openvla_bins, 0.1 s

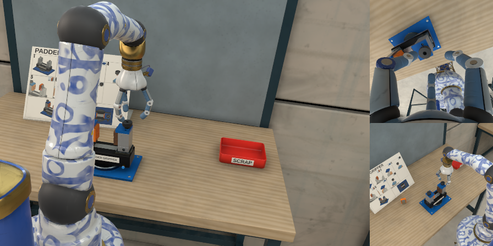R -171 -31 1111, -10 89 45, 47 44 -76, 62, tips 0 -39 146, 34 20 147, -33 20 147. Camera 706, 10 -89 -45

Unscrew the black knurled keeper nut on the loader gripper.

126 129 131 128 140 133 112 128 128 128 128 128 128 128 128 128
